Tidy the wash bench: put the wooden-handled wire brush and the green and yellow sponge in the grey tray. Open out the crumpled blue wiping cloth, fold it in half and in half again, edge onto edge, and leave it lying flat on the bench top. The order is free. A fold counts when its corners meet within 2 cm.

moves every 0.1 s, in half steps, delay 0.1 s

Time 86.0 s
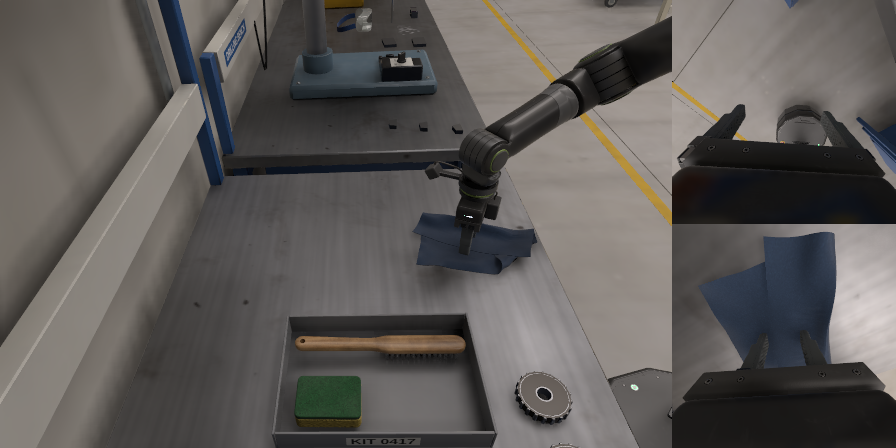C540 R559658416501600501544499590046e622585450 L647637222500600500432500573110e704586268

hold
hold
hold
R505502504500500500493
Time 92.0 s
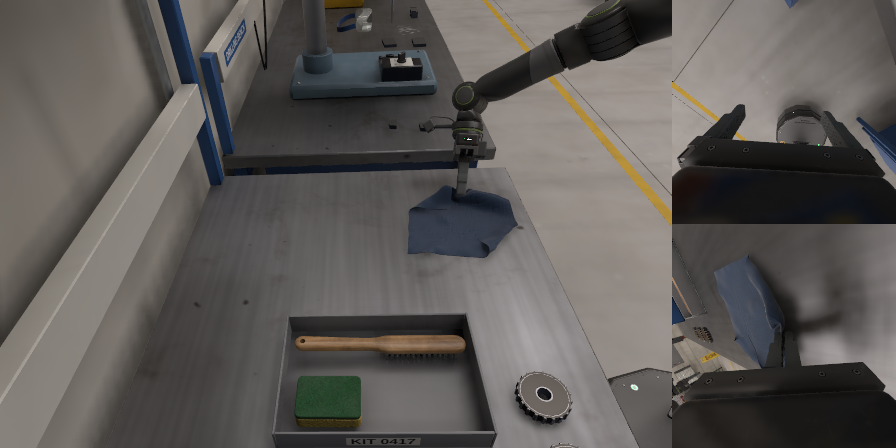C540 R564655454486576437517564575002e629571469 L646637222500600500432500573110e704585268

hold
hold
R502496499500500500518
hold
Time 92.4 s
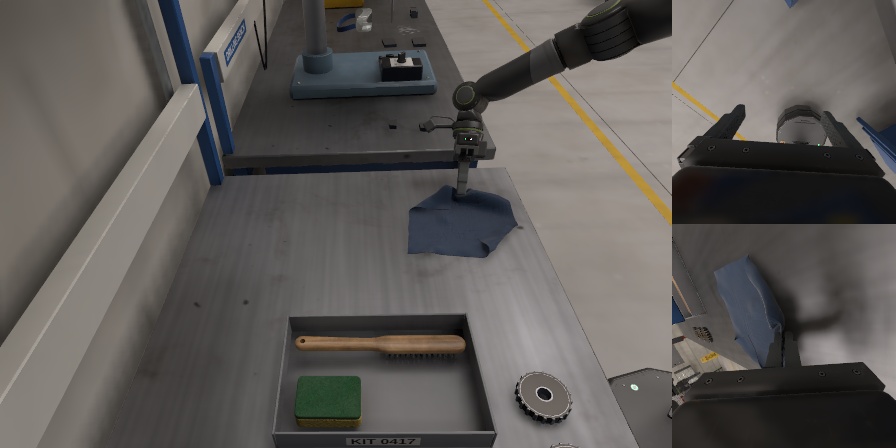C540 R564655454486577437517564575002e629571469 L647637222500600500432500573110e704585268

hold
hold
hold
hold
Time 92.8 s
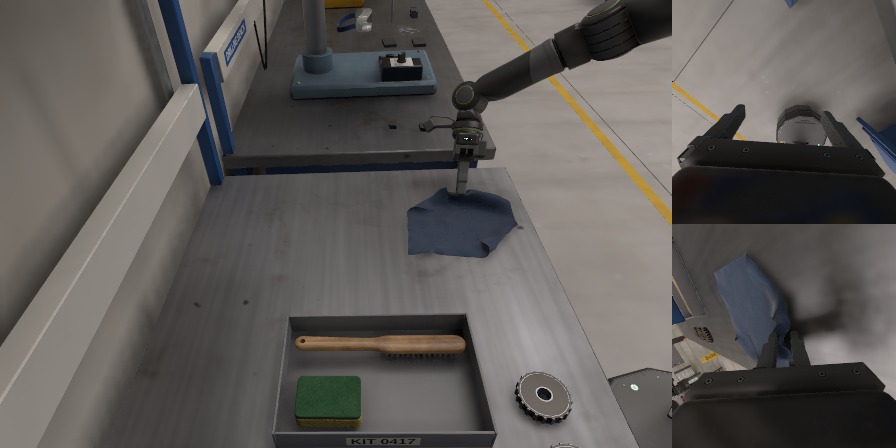C540 R564655454486577437517564575020e629571469 L646637222500600500432500573110e704585268

R506492511
R511484528
R513474536504496500500
R510468526509490500500
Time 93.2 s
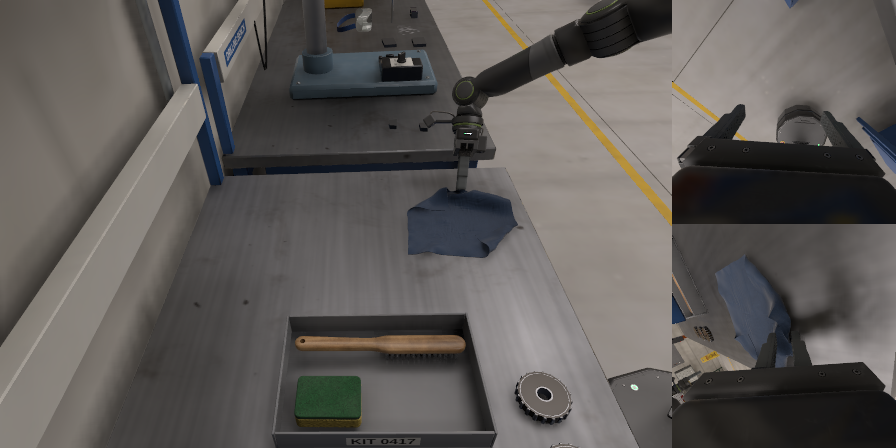C540 R565653458486577438517564575020e629570469 L646637222500600500432500573110e704585268

R507460512515484499500
R504456500521478497500
R500458491524474498489
R496470484523472501500
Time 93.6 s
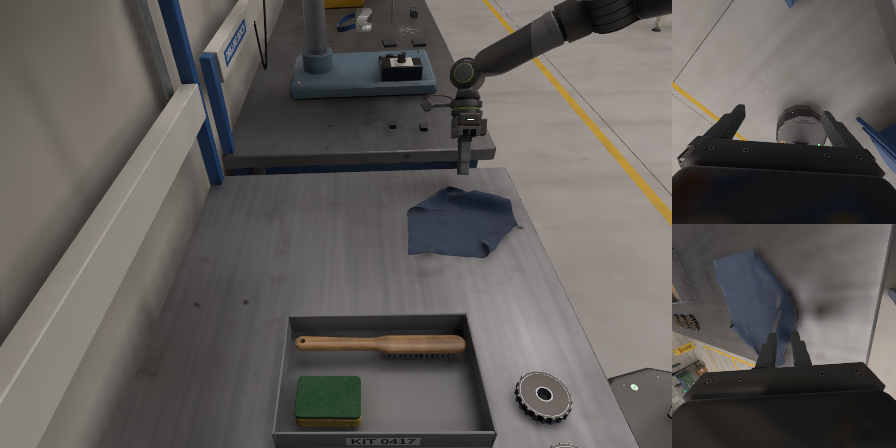C540 R566644461495585447506553584020e629560475 L647637223500600500432500573110e704585268

R495484482523472504500
R494490481523472504500
R493492479523472505500
R494496476523472505500
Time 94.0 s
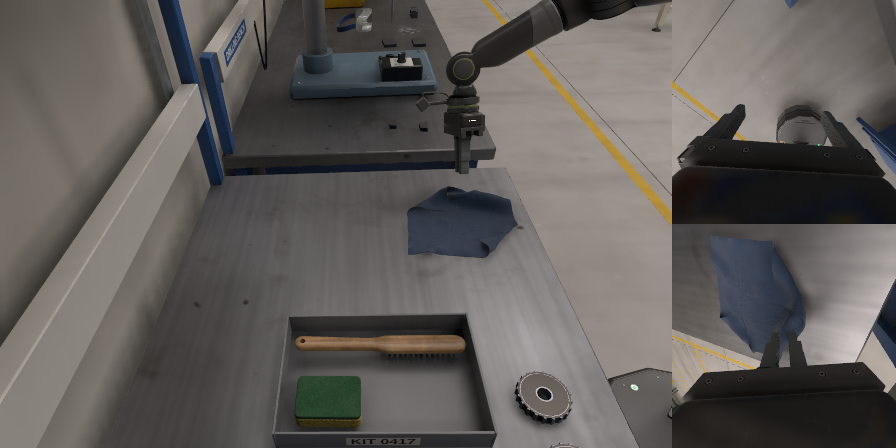C540 R563641456503593463486537592009e626554476 L646637222500600500432500573110e704585268

R493498474523472505500
R492498473523472505500
R493500474523472505500
R493500474523472505500
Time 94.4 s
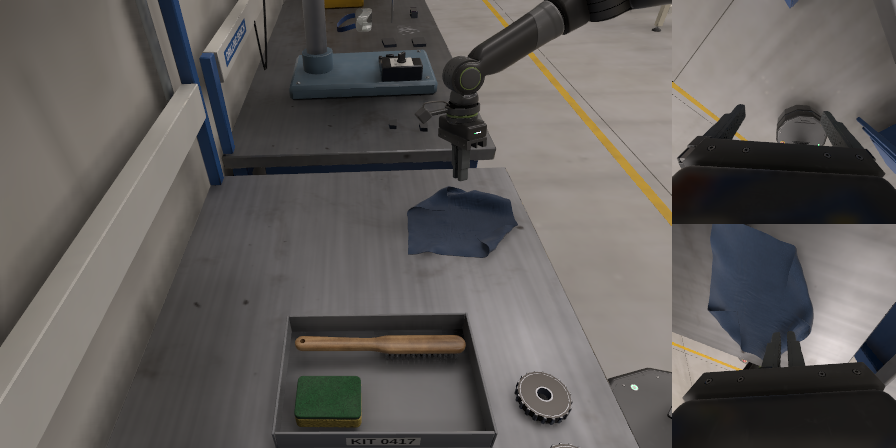C540 R561641451505598482464519591009e624554474 L646637222500600500432500573110e704585268

R494508472522474506500
R493518467519472510500
R496520468517474511500
R497516474514480508500
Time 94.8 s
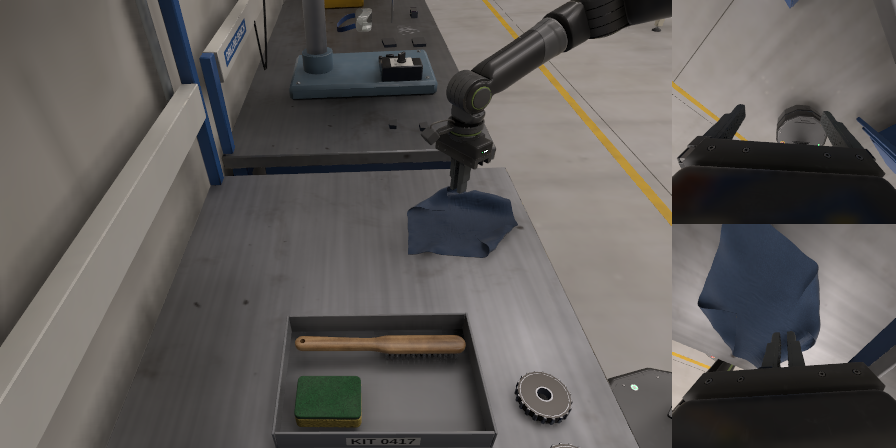C540 R559644444501600498445502583009e622561470 L646637222500600500432500573110e704585268

R500510484507486505500
hold
hold
R503498501
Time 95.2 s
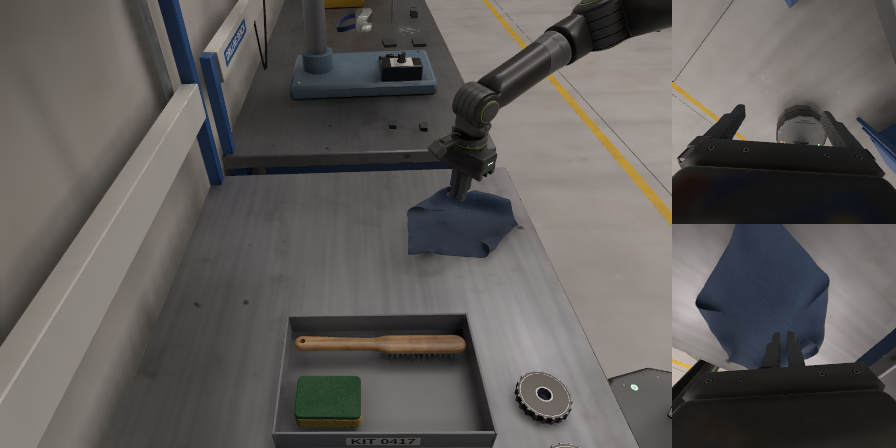C540 R558647441498600503438496578009e623566468 L646637222500600500432500573110e704586268

hold
R504510498
R504530498499498498500
R501540497496496497500
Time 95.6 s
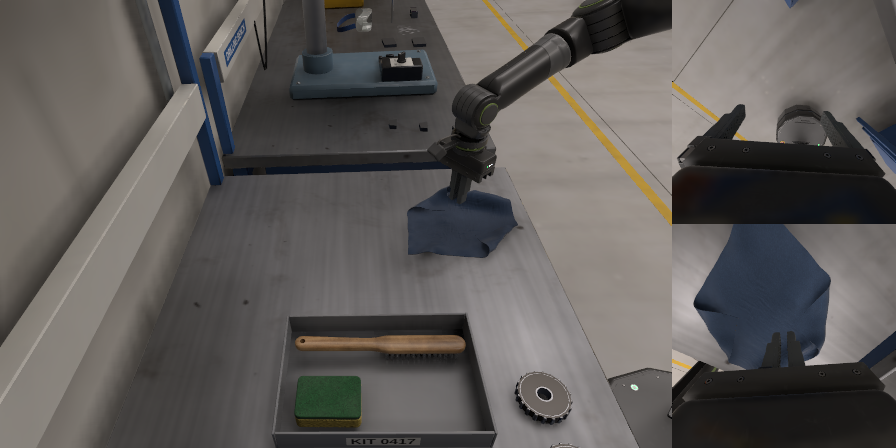C540 R558649441498600503438496578009e623567467 L646637223500600500432500573110e704586268

R501538497497494499500
R501532497
R503524501500498500500
R504514500
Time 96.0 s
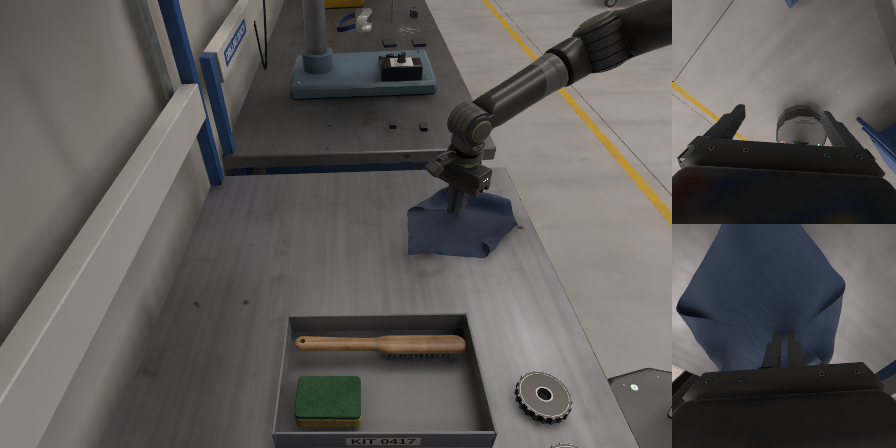C540 R558657440499600501436498576009e624574462 L646637222500600500432500573110e704585268

hold
R502504504500502500515
R496504509
R492504514500500500529
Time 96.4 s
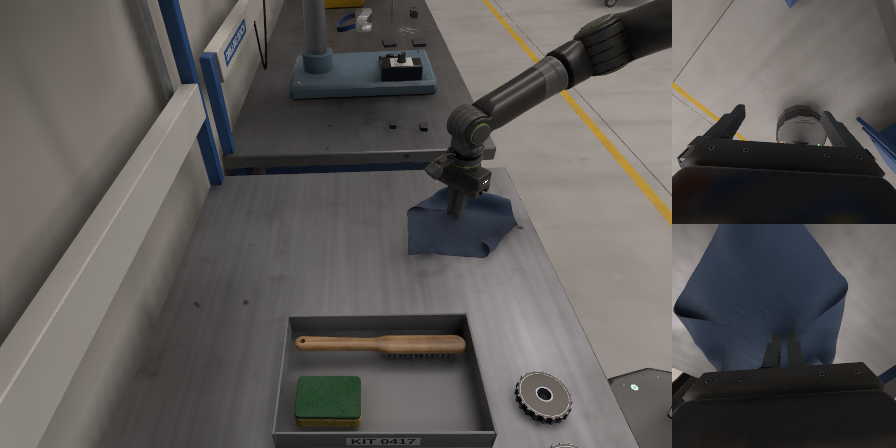C540 R558658440499600501436499576009e623575461 L647637222500600500432500573110e704585268

R492504515
R494504515501500502527
R493504513
R495504512503502501515
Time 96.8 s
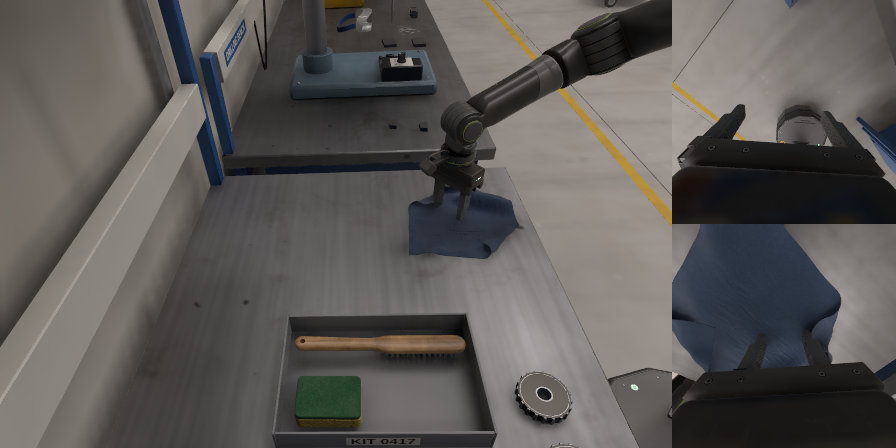C540 R555658443499600501435499576053e622575460 L646637223500600500432500573110e704585268

R494504515
R492504515504500503515
R491502516
R493502513502500504515
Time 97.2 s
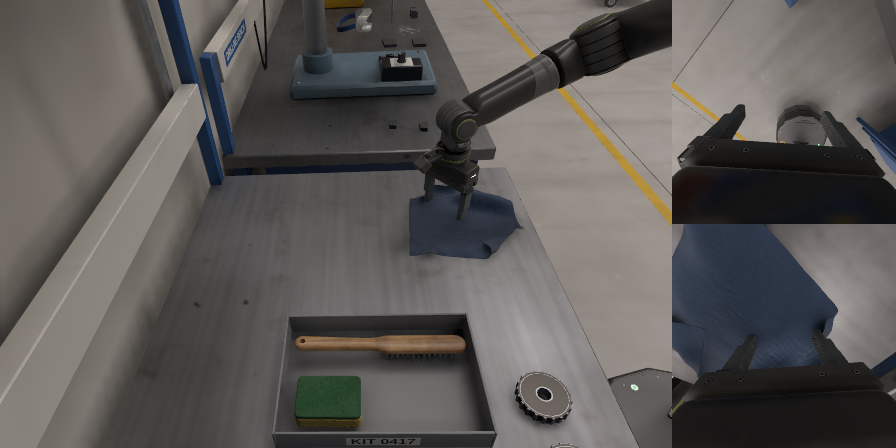C540 R553658446499600502436498576081e620575459 L647637222500600500432500573110e704585268

R492502515
R494502515504500503515
R492502515
R496502509
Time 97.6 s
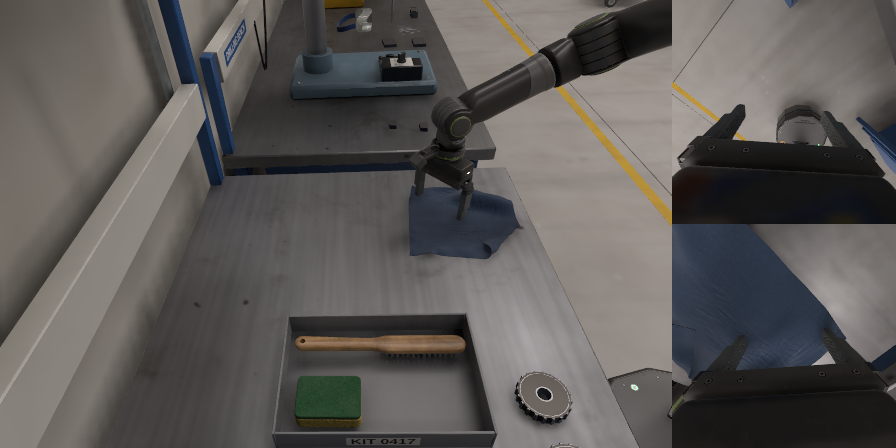C540 R551657449498600502435497576110e619574459 L646637223500600500432500573110e704585268

R499502507
hold
hold
hold
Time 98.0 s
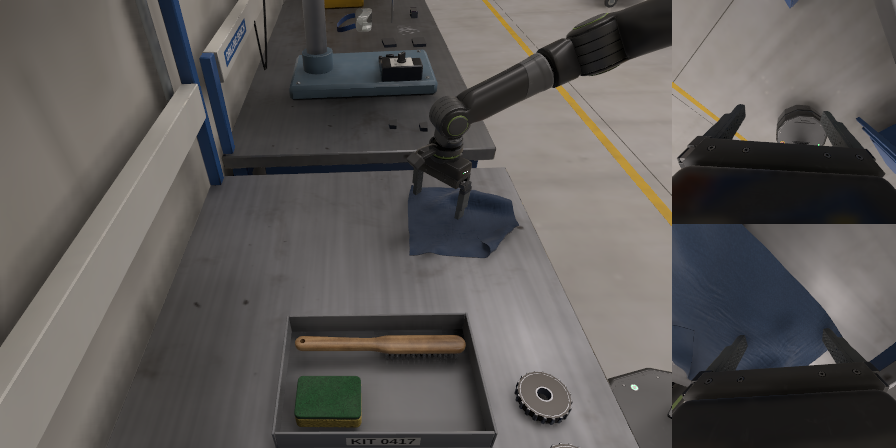C540 R550657450498600502435497576110e618574458 L647637222500600500432500573110e704585268

R503474501
R506448494504500503490
R514446476500494500460
R525462454495488496460
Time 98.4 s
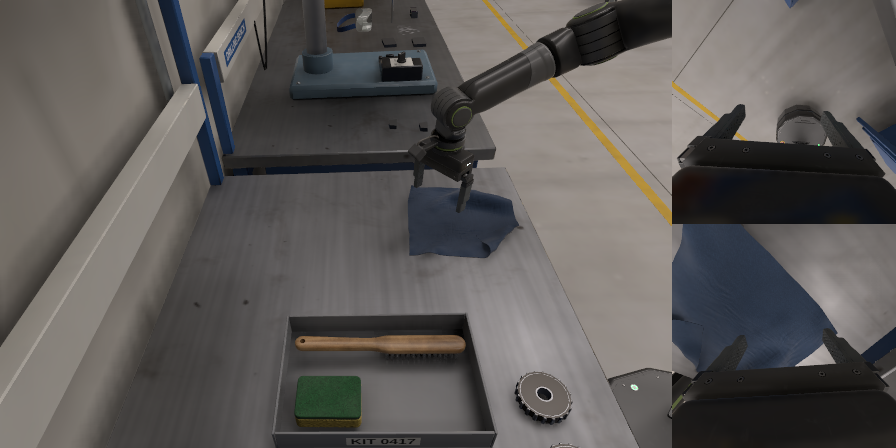C540 R550651449497600503435496576110e619570462 L646637223500600500432500573110e704586268

R531476444493486495460
R529486445495488496460
R525496450496494497460
R523502458497498499460
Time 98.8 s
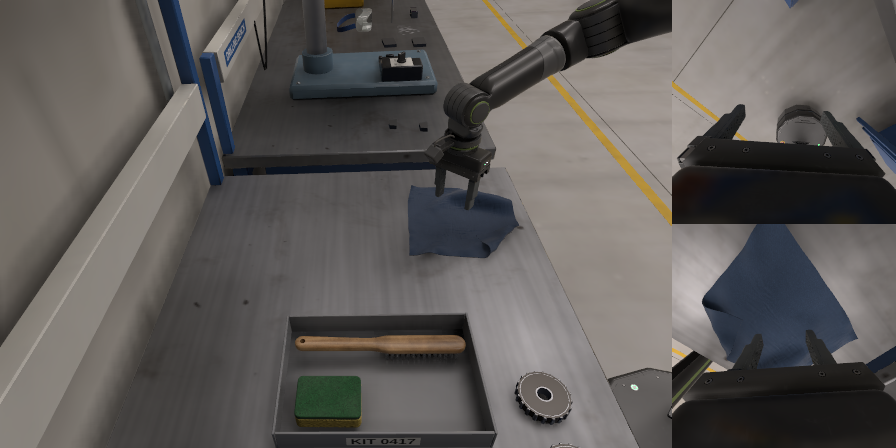C540 R556647437501600499428501570054e621568464 L647637222500600500432500573110e704586268

R522506461500500500462
R521510463
R518516470
R514526479
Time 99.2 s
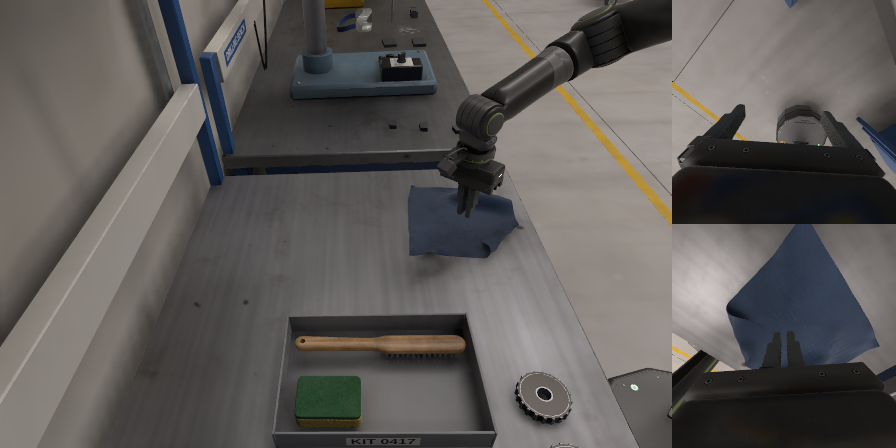C540 R560649429501600499428501570008e622572463 L646637222500600500432500573110e704586268

R508530489
R504532498
R503530501
R503524501
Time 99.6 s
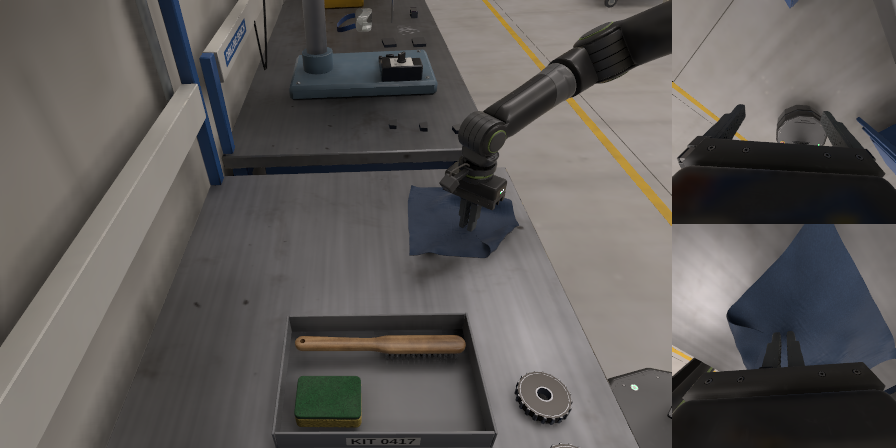C540 R561656426501600499428501570008e624578459 L646637222500600500432500573110e704586268

R504512500
R506506499500500500515
R509504495
R512504493499500498530
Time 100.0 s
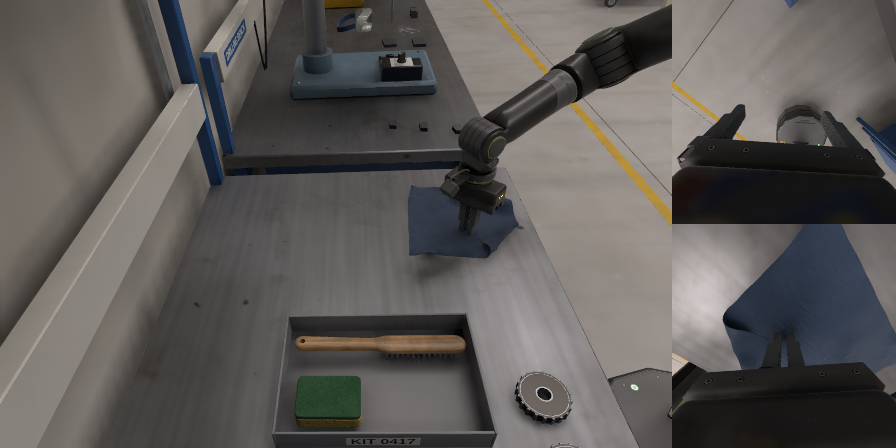C540 R562658426500600499428501569008e624580457 L647637222500600500432500573110e704585268

R515504490
R518504488499500498540
R518504490499500498529
R516504491499500498529
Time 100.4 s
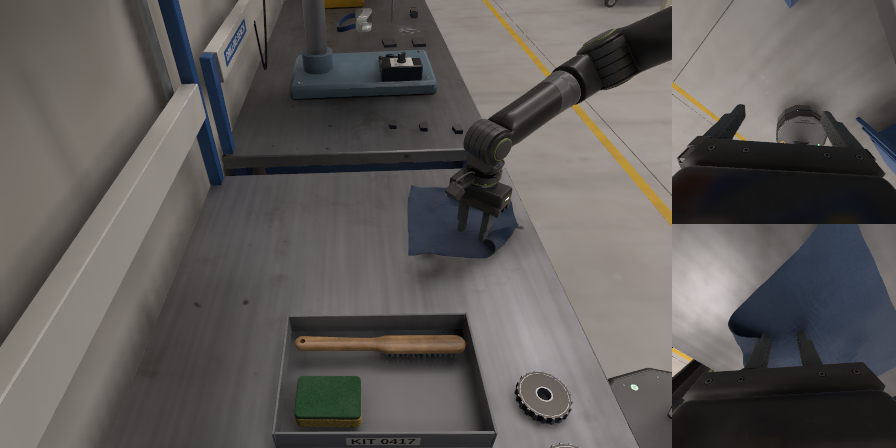C540 R564658424501600499428501569045e625581457 L647637222500600500432500573110e704585268

R516504491
R516504491496502497515
R517502489
R518504490498500496515
